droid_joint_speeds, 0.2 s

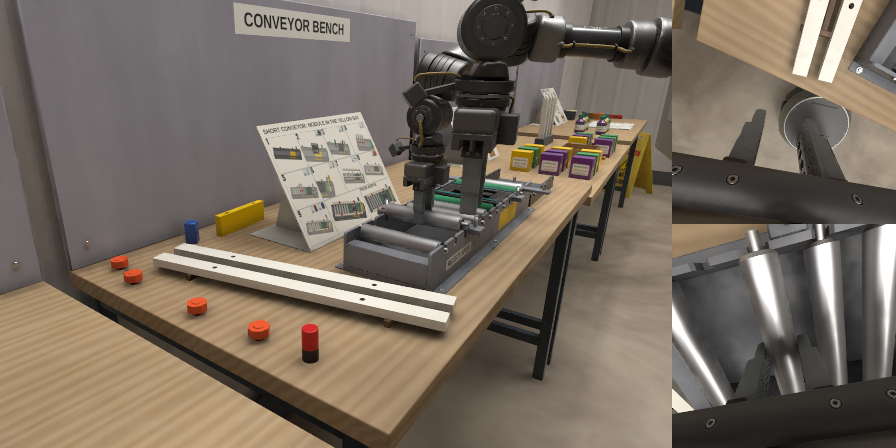R joints 97 -9 -115 70 -67 16 1, 548 24 912, 0 0 -100, -19 -98 0, 29. L joints 127 51 -122 130 -74 16 -15, 410 340 1047, 0 0 -100, 1 -100 0, 39. Torso joints 755. Base. Camera 329 946 1214, 39 -86 -33, -91 -42 1

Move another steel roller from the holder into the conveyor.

[-0.13, -0.02, -0.06, -0.06, 0.07, -0.09, -0.02, 1.00, 0.01, 0.01, 0.00, 0.01, 0.00, 0.00, 0.01, 0.65, 0.001, 0.000, 0.000, 0.00]
